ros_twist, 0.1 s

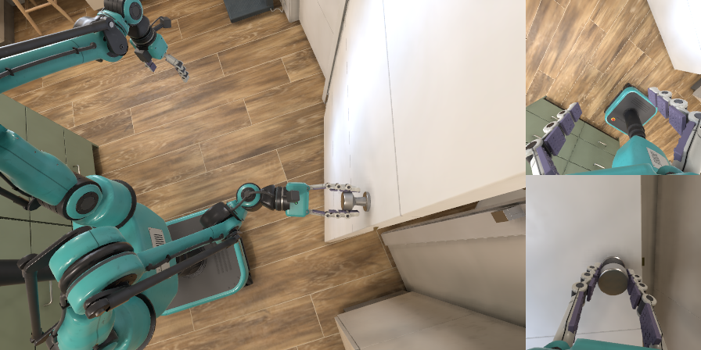R 722 -57 1021, 94 -35 0, -33 -89 -33, 46. L 341 525 979, 0 0 -100, 76 -65 0, 116. Camera 546 -133 1713, -2 29 -96, 95 -29 -11

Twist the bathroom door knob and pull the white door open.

right_twist: {linear: {x: -0.081, y: 0.045, z: 0.005}, angular: {x: -0.24, y: 0.09, z: -0.12}}
right_gripper: {position: 0.036}
left_twist: {linear: {x: 0.000, y: 0.000, z: 0.000}, angular: {x: 0.00, y: 0.00, z: 0.00}}
left_gripper: {position: 0.116}
